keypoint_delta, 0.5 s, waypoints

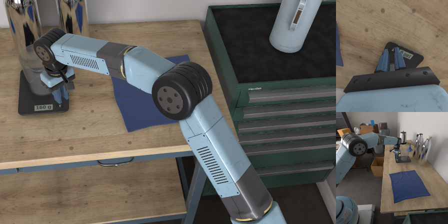R -265 1071 912, 0 100 0, -70 0 -71, 17. Camera 1155, 6 77 63, 100 -8 0

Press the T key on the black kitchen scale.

R555420445547501548453500452
